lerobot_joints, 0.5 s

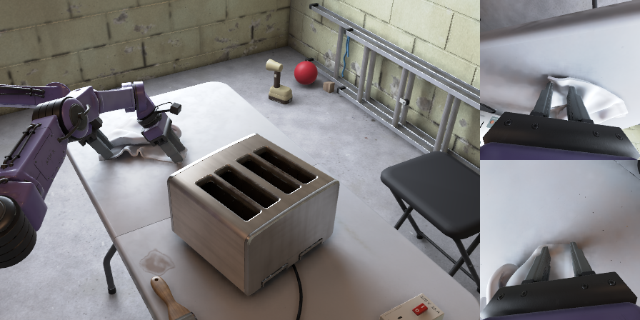R joints 104 -10 -18 40 8 -72 -71, 695 -311 20, 12 -49 -86, -97 -23 0, 40. L joints 100 -11 44 42 -13 -50 -23, 653 -112 20, 21 -46 -86, 91 42 0, 30. Torso joints 565. Camera -454 -812 892, 78 21 -59, 27 -96 0
{"right_j1.pos": 103.7, "right_j2.pos": -10.5, "right_j3.pos": -17.7, "right_j4.pos": 39.9, "right_j5.pos": 8.0, "right_j6.pos": -71.9, "right_j7.pos": -71.1, "right_grip.pos": 43, "left_j1.pos": 100.3, "left_j2.pos": -10.9, "left_j3.pos": 43.8, "left_j4.pos": 41.7, "left_j5.pos": -12.7, "left_j6.pos": -49.9, "left_j7.pos": -23.3, "left_grip.pos": 32, "t1.pos": 564.5}

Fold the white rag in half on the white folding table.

{"right_j1.pos": 103.1, "right_j2.pos": -10.1, "right_j3.pos": -17.4, "right_j4.pos": 39.1, "right_j5.pos": 8.3, "right_j6.pos": -72.3, "right_j7.pos": -71.3, "right_grip.pos": 21, "left_j1.pos": 100.0, "left_j2.pos": -11.3, "left_j3.pos": 43.5, "left_j4.pos": 41.3, "left_j5.pos": -12.9, "left_j6.pos": -49.9, "left_j7.pos": -23.1, "left_grip.pos": 5, "t1.pos": 564.1}
